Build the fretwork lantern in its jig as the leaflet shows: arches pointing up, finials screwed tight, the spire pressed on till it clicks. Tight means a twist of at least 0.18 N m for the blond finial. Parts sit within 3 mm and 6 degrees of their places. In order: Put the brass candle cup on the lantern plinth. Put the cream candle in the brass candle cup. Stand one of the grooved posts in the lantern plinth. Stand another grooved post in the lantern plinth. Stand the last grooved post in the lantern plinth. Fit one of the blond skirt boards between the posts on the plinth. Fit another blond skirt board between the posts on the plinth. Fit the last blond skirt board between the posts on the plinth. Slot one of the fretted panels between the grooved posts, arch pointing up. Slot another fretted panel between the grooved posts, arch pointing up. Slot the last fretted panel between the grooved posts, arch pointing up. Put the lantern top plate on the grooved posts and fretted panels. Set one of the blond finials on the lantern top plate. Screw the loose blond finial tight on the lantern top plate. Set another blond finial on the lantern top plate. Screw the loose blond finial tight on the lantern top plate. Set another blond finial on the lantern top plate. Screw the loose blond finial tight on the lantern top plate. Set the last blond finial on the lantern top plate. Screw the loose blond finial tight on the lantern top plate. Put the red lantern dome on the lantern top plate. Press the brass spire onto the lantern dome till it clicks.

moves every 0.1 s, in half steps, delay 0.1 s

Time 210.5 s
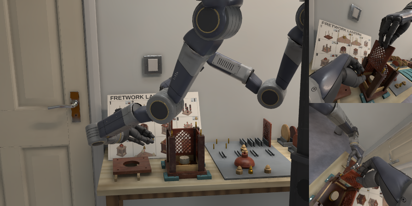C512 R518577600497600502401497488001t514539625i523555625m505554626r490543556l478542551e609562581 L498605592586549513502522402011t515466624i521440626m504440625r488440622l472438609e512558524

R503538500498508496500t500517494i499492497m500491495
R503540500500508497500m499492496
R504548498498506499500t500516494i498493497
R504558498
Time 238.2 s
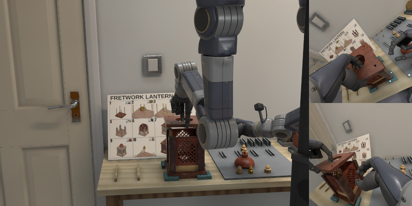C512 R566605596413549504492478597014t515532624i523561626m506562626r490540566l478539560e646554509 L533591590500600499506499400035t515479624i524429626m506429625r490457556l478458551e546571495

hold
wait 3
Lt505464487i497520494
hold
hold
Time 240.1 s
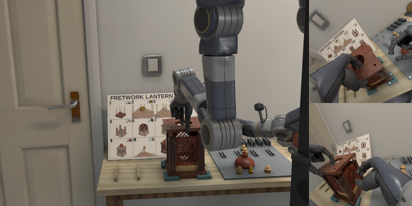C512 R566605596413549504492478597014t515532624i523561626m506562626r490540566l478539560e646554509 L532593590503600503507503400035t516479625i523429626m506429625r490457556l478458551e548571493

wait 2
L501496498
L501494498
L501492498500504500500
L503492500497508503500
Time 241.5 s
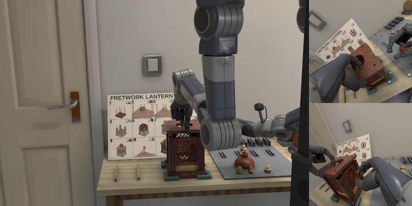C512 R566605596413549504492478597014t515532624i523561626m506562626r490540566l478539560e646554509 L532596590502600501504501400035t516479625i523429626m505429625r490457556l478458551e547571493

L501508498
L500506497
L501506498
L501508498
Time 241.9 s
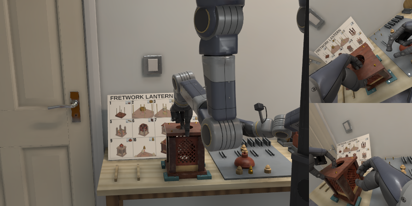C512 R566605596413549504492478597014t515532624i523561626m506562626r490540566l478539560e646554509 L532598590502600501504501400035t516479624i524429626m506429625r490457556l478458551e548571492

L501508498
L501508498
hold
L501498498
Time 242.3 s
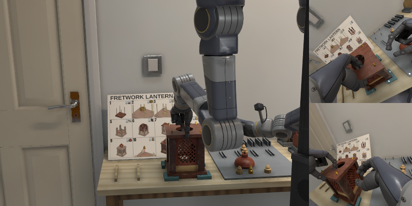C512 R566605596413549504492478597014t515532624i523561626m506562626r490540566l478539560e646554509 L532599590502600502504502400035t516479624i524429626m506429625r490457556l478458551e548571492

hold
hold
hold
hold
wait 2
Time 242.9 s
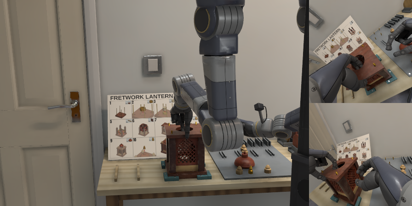C512 R566605596413549504492478597014t515532624i523561626m506562626r490540566l478539560e646554509 L532599590502600501504501400035t516479624i524429626m506429625r490457556l478458551e548571492

Re515502507
Re528504513
Re531504516
Re530504517
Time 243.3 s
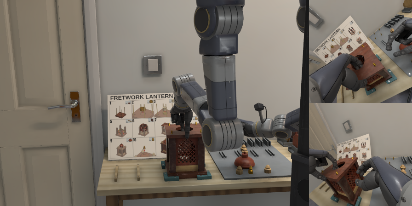C512 R566605596413549504492478597014t515532624i523561626m506562626r490540566l478539560e650555511 L532599590502600501504501400035t516479624i524429626m506429625r490457556l478458551e548571492

R504498498501500496500t500493500i500507500m500507500 L501500498t501479495i499511497m500510497
R508496496500498487500t500488500i500512500m500512500e538498514 Lt500498500i500501500m500501500
R512496495501496477500 Lt500501500i500499500m500499500
R515502492502494470500 Lt500502500i500497500m500497500
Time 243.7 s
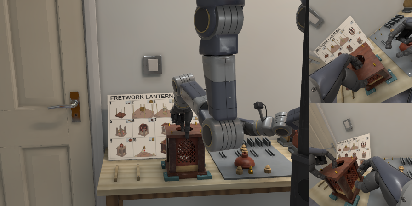C512 R567605596418557502488479597035t515522624i523572626m506572626r490540566l478539560e659555515 L532599590502600502504502400038t516481625i524428626m506428626r490457556l478458551e548571492

R518508491501496467500 L501490498t500503500i500497500m500497500
R518510491503496466500 L501470498t500506500i500494500m500493500r500501502l500501501
R515512492503494466500 L496458499501502496500t500506500i500494500m500493500r500502504l500501503
R513514490503494466500 L486464501502502488500t500503500m500496500r500504505l501502506
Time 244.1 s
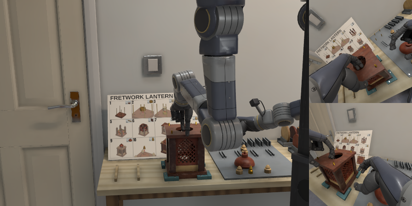C512 R572608594434575501479481596038t515520624i523573626m506573626r490540566l478539560e677554533 L532594590503600502503502400050t516486625i524422626m506421626r490458558l478459552e547571493

R513516490503494466500 L473478501502502479500r500502506l501501504
R513516490503494466500 L462488499506504471500r500500504
R513516488503494466500 L454494498507504467500r500499503l500500502
R513518488501494464500 L454498498508504465500t499499500r500500502
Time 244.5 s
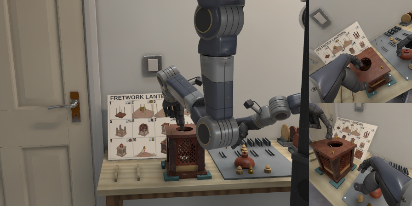C512 R576612592456590500471486595038t515520624i524573626m506573626r490540566l478539560e680555545 L525591590523597505501505400052t516487625i524420626m506420626r490459563l478460556e545571499

R515520489501494464500 L456500499508504465500r500500502
R516524490503494466500 L457500501508504465500r500500502l500500501
R515528489503494466500 L456502502507504467500l500500501
R515532492503494466500 L457504501507504467500
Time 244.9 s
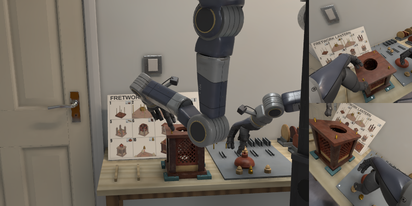C512 R580618590480598499464493593038t515520624i524573626m506573626r490540566l478539560e676558549 L516591591547588510500511401051t515486625i524420626m506420626r490460566l478460558e539571506

R514538493503494469500 L459506499508504465500
R511544493502496476500 L459510502508504465500l501501501
R508538494500498484500 L459514502507504467500
R505520497 L457516501506504465500
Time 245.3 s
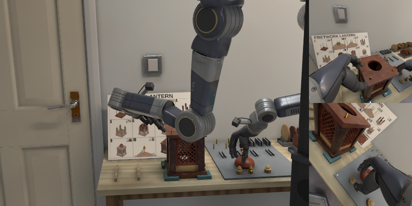C512 R583627589499600500460499592038t515520624i524573626m506573626r490540566l478539560e671562550 L508592592569571512500517401051t515486625i524420626m506420626r490460566l479461559e530568513

R501504498500500497500 L460524501507504467500
L463534500507504470500
L469544500505502475500
L479552500504502483500
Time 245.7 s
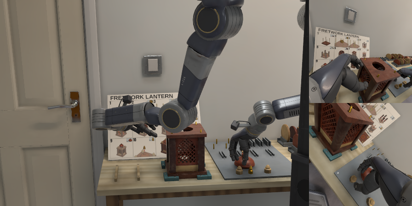C512 R583627589500600500460500592038t515520624i524573626m506573626r490540566l478539560e670562550 L500599592584553513502522402051t515486625i524420626m506420626r490460566l479461559e517562520

L490550499501500490500
L498528499
L503508497
R504500498
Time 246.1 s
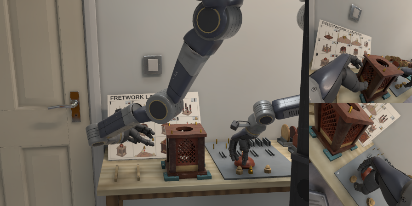C512 R583627589500600500460500592038t515520624i524573626m506573626r490540566l478539560e670562550 L498605593586549514503522402051t515486625i524420626m506420626r490460566l479461559e511558523

hold
hold
hold
R500514500502504501500
R502528501502508501500
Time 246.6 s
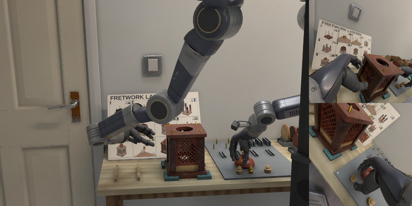C512 R583628589500600500461500592038t515520624i524573626m506573626r490540566l478539560e670562550 L498605592586549513503522402051t515486625i524420626m506420626r490460566l479461559e512558523

R502534501500508500500
R500532500499506502500e488506508
R500530497
R501524498500500500500
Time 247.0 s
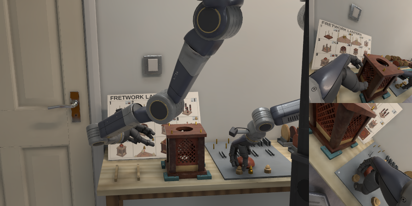C512 R583635590500600500465500594038t515520624i524573626m506573626r490540566l478539560e668563551 L498605592586549513503522402051t515486625i524420626m506420626r490460566l479461559e512558523

R501514498
hold
hold
hold
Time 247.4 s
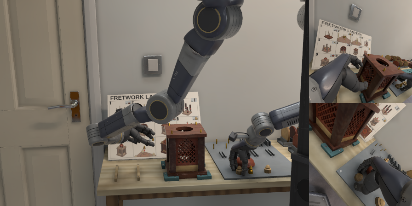C512 R582638590500600500465500594038t515520624i524573626m506573626r490540566l478539560e667564551 L498605592586549513503522402051t515486625i524420626m506420626r490460566l479461559e512558523

hold
Rt500506500i500494500m500494500
hold
Ri500494500m500494500
Rt500504500i500494500m500494500
Rt500504500i500494500m500494500
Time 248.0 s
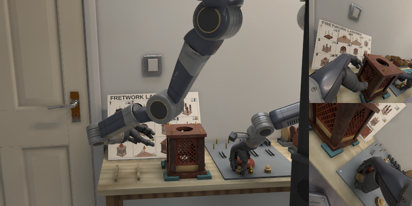C512 R583638590500600500465500594026t515526624i524567626m506567626r490540566l478539560e667564551 L498605592586549513503522402051t515486625i524420626m506420626r490460566l479461559e512558523

Rt500504500i500494500m500494500
Rt500499500i500493500m500499500
Rt501507498i500496498m500496498r500500499l500500499
Rt502516495i499494497m499493496r500500497l501500497
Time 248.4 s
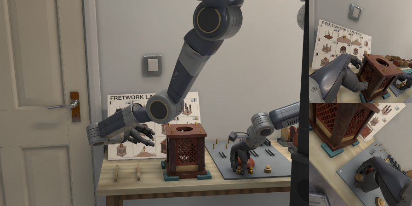C512 R582638590500600500465500594021t515526625i524561626m506563626r490540566l478539560e667564551 L498605592586549513503522402051t515486625i524420626m506420626r490460566l479461559e512558523

Rt502520494i499494497m499492496
Rt501515496i499495498m500494497r500500497l501501497
Ri498494498r500500497l501501497
Rm500493497r500500497
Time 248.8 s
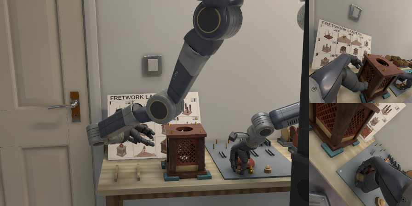C512 R583638590500600500465500594018t515529624i524561625m506563625r490540563l479539556e667564551 L498605592586549513503522402051t515486625i524420626m506420626r490460566l479461559e512558523

Rr500500497l500500498
Rt501515496i499493498r500500497l500500498
Rm500492497l500500498
R500484500t501516496r500501497l500501498
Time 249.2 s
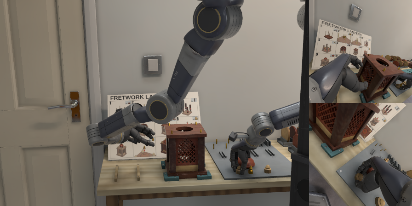C512 R583638590500600500465500594018t515529624i524562625m506563625r490540559l479540553e667564551 L498605592586549513503522402051t515486625i524420626m506420626r490460566l479461559e512558523

R502456501i499492498
R499428502500498500500l500501499
R493410502500496500500t501516495i498492497m500491497r500501499l500501499
R485402508500492500500t501518495i498491497
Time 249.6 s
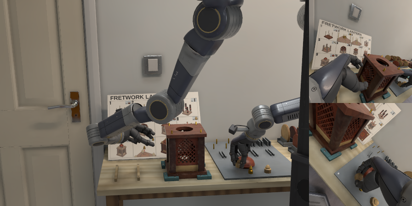C512 R582626590499600500464500593018t515529624i524561625m506563625r490541557l478541551e669562550 L498605592586549513503522402051t515486625i524420626m506420626r490460566l479461559e512558523

R476402516500488500500t501519494m499490496r499502499
R464410524500482500500
R454420532501476498500
R444434542501470498500
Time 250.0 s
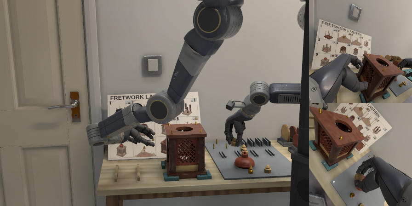C512 R575606594500600500454500589018t515529624i524561625m506563625r490543556l478542551e662566550 L498605592586549513503522402051t515486625i524420626m506420626r490460566l479461559e511558523

R435448550500466500500
R431458551500466500500
R431462551502466501500
R431468551502464501500
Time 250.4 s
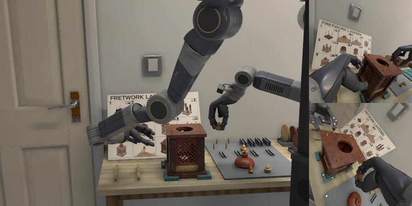C512 R561595605500600500434500575017t515529624i524561625m506563625r490543556l478542551e641571552 L498606593586549513503522402051t515486625i524420626m506420626r490460566l479461559e512558523

R431472551502464501500
R441478545502468501500
R458490535502476501500
R475498521502486501500
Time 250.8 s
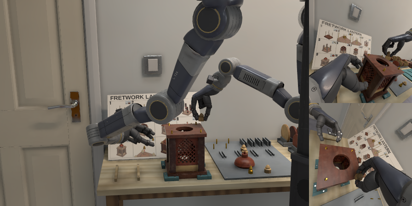C512 R546590616500600500418500557017t515529624i524561625m506563625r490543556l478542551e621570556 L498606592586549513503522402051t515486625i524420626m506420626r490460566l479461559e512558523

R492500506
hold
hold
hold
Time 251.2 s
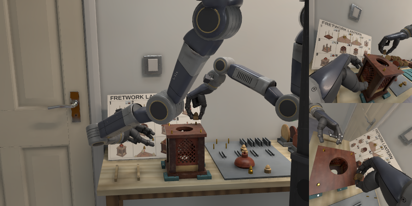C512 R544590618499600500415499553017t515529624i524561625m506563625r490543556l478542551e620570557 L498605592586549513503522402051t515486625i524420626m506420626r490460566l479461559e512558523

hold
hold
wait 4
R504500498
hold
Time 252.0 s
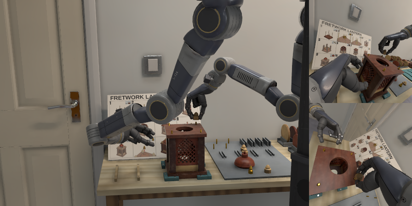C512 R544590618499600500415499553017t515529624i524561625m506563625r490543556l478542551e620570557 L498606592586549513503522402051t515486625i524420626m506420626r490460566l479461559e512558523

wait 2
R501500498
R501506498500500497500
R501510498
R501510498
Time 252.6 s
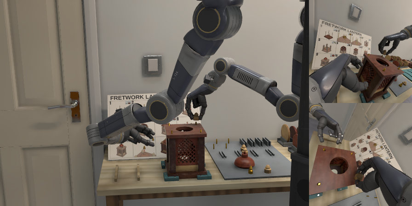C512 R544592617500600500415500553017t515529624i524561625m506563625r490543556l478542551e620570557 L498606592586549513503522402051t515486625i524420626m506420626r490460566l479461559e512558523

R503510500
R503510500
R503510500
R503510500i498490496
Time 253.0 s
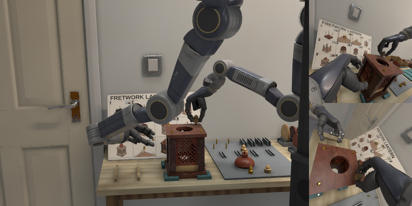C512 R544594618501600500415500553017t515529624i524561625m506563625r490543556l478542551e621570557 L498606592586549513503522402051t515486625i524420626m506420626r490460566l479461559e512558523

R503510500
R503506500
R503498500
hold
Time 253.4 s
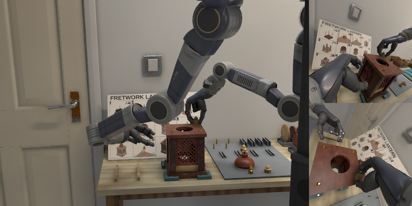C512 R544595618500600500415500553017t515529624i524561625m505562625r490543556l478542551e621570557 L498605592586549514503522402051t515486625i524420626m506420626r490460566l479461559e512558523

R503500500
hold
hold
hold
R504500498500508500500
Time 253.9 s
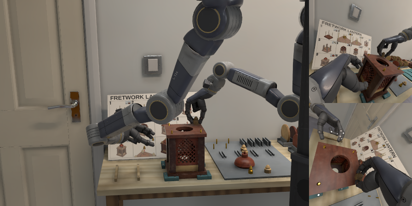C512 R544595618501600500415500553017t515529624i524561625m505562625r490543556l478542551e621570557 L498605592586549514503522402051t515486625i524420626m506420626r490460566l479461559e512558523

R506500500500518500500t502520494
R506500500500522500500i498489497
R506500500502526501500
R506500500500546500500
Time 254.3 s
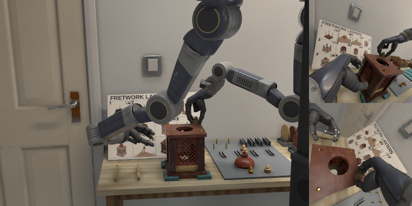C512 R544595618500600501425500566017t514530624i524561625m505563625r490543556l478542551e622570556 L498606592586549514503522402051t515486625i524420626m506420626r490460566l479461559e512558523

R506500500500570500500
R503500500500580500500
R503500500500582500500
R503500500500582500500
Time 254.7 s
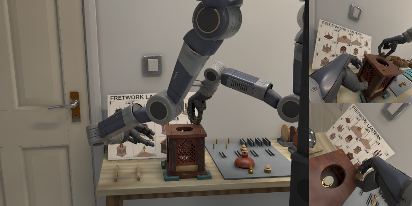C512 R544595618500600500471500596017t515530624i524562626m505563625r490543556l478542551e617569555 L498606592586549514503522402051t515486625i524420626m506420626r490460566l479461559e512558523

R504500501500584500500
R506500500500584500500
R506498500500580500500
R504498501500566500500i497488495m501490496
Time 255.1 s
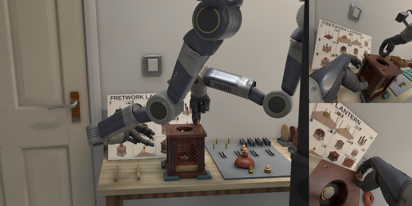C512 R544595618500600500532500595017t515530624i525562626m505562625r490543556l478542551e603564555 L498606592586549514503522402051t515486625i524420626m506420626r490460566l479461559e512558523

R503498500500548500500
R504498498500526500500
hold
hold
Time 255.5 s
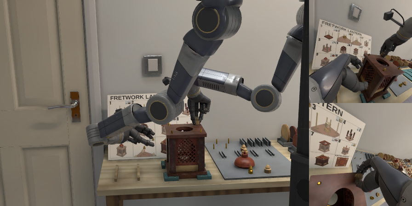C512 R544595618500600500553500585017t514529624i524561625m507562625r490543556l478542551e597561556 L498606593586549513503522402051t515486625i524420626m506420626r490460566l479461559e512558523

R503496500t502515495i498491497m500493497
R503494500500496500500t501505499i499497499m500498499
R504492498500478500500t500499500i500501500m500501500e515508492
R504494498500454503500t500498500i500502500m500502500
R503496500500426503500t499497500i500503500m500503500
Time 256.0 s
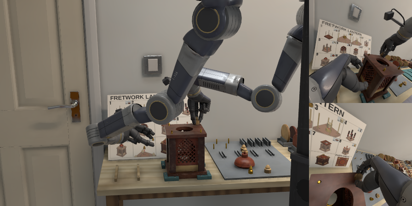C512 R544594618501600500543500590021t515527624i525563625m507564626r490543556l478542551e601563554 L498606592586549513503522402051t515486625i524420626m506420626r490460566l479461559e512558523

R503498500500406500500t499497500i500504500m500504500
R503500500500398500500t500494500i500507500m500507500r500498504l500499504
R501500498500396500500t500497500m500505500r500499504l500499503
R501498498500396500500i499504500r500498507l501498506
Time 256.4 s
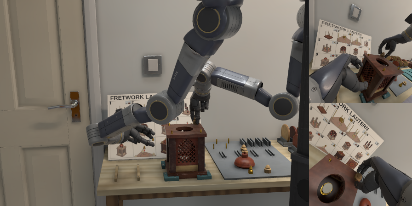C512 R544594618501600500475500597032t514523624i525569625m507570626r490542558l478541553e617569555 L498605592586549514503522402051t515486625i524420626m506420626r490460566l479461559e512558523

R501498498499398502500l501499503
R503498500500400503500r500499505l500500503e516502519
R503498500500402503500r500500502l500500502
R503500500499400502500m499500500r500500502e476492540
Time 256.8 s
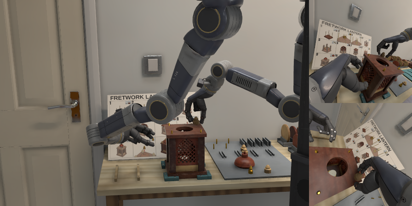C512 R545594618501600501415501553034t515522624i524571625m507571626r490540565l478540557e621570558 L498605592586549514503522402051t515486625i524420626m506420626r490460566l479461559e512558523

R500498500499396502500
R500498500499396502500l501500501
R498498499499396502500
R501498498499394502500
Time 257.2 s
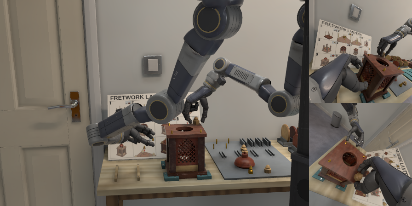C512 R544594618501600501402501479034t515522624i524571625m506571626r490540566l479539559e612566571 L498606593586549514503522402051t515486625i524420626m506420626r490460566l479461559e512558523

R503498500499396502500
R504498501498414499500
R506498500498436499500
R504498498500464500500
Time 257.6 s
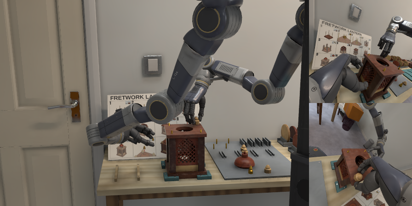C512 R544594618500600500438500421034t515522624i524571625m506571626r490540566l479539559e603558585 L498606593586549513503522402051t515486625i524420626m506420626r490460566l479461559e512558523

R504498498500486500500
hold
hold
hold
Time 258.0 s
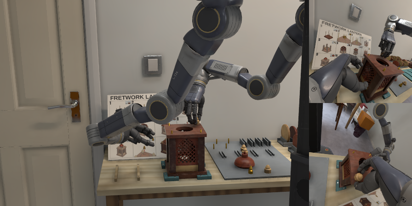C512 R545594618500600500448500415034t515522624i524571625m506571626r490540566l479539559e603557586 L498606592586549513503522402051t515486625i524420626m506420626r490460566l479461559e512558523

hold
R500498500
R498498499
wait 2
Rt500503500i500498500m500497500
